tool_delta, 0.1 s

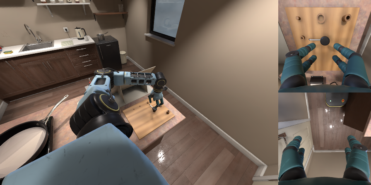R 493 297 -57, 0 100 0, -53 0 85, 112, tips 19 -66 131, 19 66 131, -19 66 131, -19 -66 131. L 118 551 436, -1 100 -1, 53 0 -85, 44, tips 19 30 131, 19 -30 131, -19 -30 131, -19 30 131. Base. Head 58 45. Camera 1582, 0 71 71, 100 0 0

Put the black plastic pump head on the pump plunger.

R500500500500500500500 L508504535501501500501t500500500i500500500m500500500r500500500 B500500500 E499500
